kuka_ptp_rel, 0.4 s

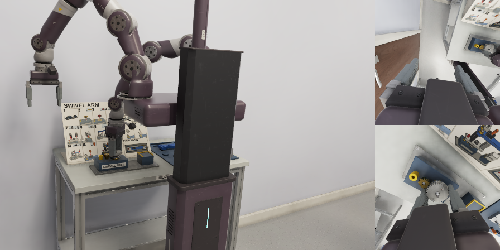R joints -57 54 36 64 0 26 13, 299 180 77, 0 0 -100, 71 -71 0, 52. L joints 54 19 13 113 -1 35 -53, 268 475 312, 0 1 -100, 0 -100 -1, 94. Torso joints 855. Base. Camera -1060 650 551, 83 -52 -23, -51 -86 7

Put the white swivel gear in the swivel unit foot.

R: PTP_REL {A1 -0.01, A2 1.43, A3 -0.12, A4 -0.94, A5 -0.01, A6 -0.38, A7 0.02}
R: GRIP(46.4)
